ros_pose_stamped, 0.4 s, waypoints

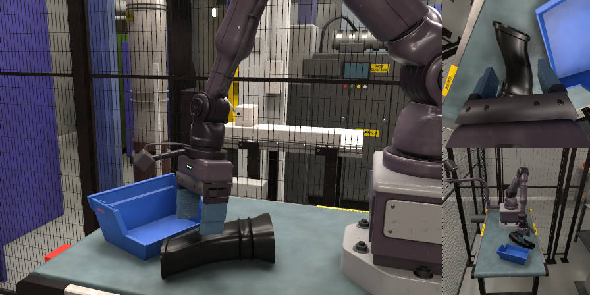R 342 95 920, 6 13 -99, 77 -64 -4, 74. Camera 93 693 1186, 32 -92 -22, -94 -33 0
pose: {position: {x: 0.3421, y: 0.0950, z: 0.9200}, orientation: {x: -0.903, y: -0.424, z: -0.056, w: 0.046}}
gripper: {position: 0.0738}

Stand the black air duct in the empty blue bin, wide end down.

pose: {position: {x: 0.3431, y: 0.0953, z: 0.9113}, orientation: {x: -0.903, y: -0.424, z: -0.057, w: 0.047}}
gripper: {position: 0.0745}
